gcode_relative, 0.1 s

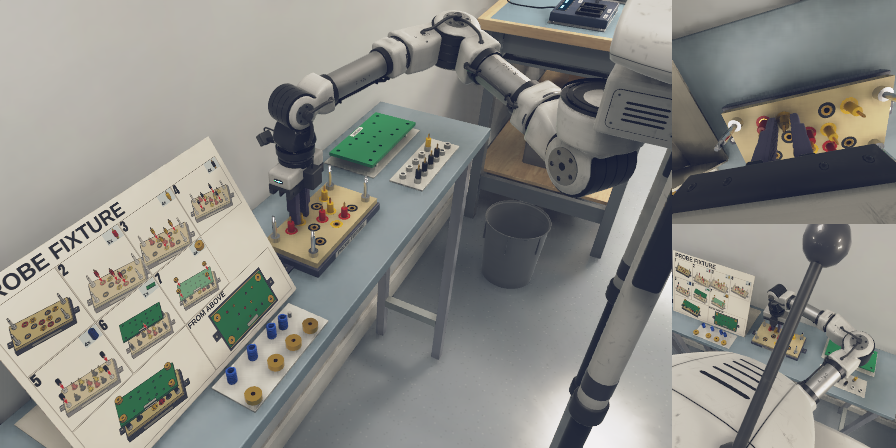R 697 154 47, 0 0 -100, 0 -100 0, 19. Base. Camera 176 874 710, 41 -67 -61, -86 -51 -1

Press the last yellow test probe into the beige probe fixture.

G91 G1 X-1.5 Y-0.9 Z12.4
